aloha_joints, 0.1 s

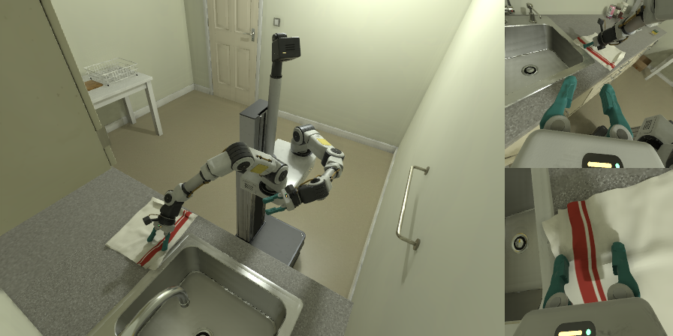R joints 103 42 -27 93 83 36 84, -186 -687 930, 1 -67 -74, -100 -2 0, 64. L joints -33 84 103 58 143 -59 -56, 156 -418 1112, -72 -60 -35, -65 76 4, 36. Torso joints 622. Camera 415 -995 1837, -38 66 -65, 85 52 3
[-0.568, 1.474, 1.799, 1.020, 2.502, -1.027, -0.982, 0.50, 1.798, 0.732, -0.466, 1.631, 1.456, 0.632, 1.465, 0.88, 0.622]

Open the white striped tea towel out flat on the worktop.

[-0.566, 1.474, 1.800, 1.025, 2.502, -1.025, -0.980, 0.50, 1.778, 0.689, -0.519, 1.623, 1.376, 0.647, 1.591, 1.00, 0.622]
